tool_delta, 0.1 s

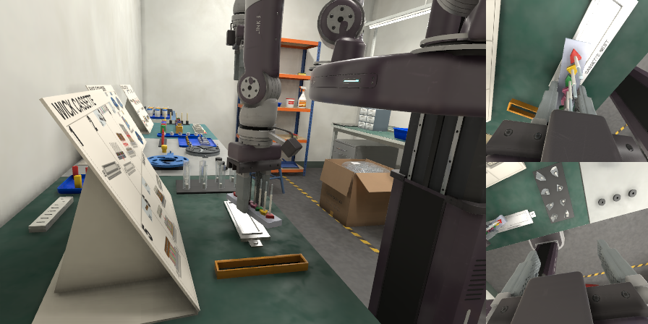R -7 -37 850, 0 100 0, -15 0 99, 94. L 30 220 541, 0 100 0, 86 0 51, 30. Base. Camera 284, 2 24 97, 100 -6 0

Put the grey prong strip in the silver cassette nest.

R500500500500500500500 L523507501500500518470
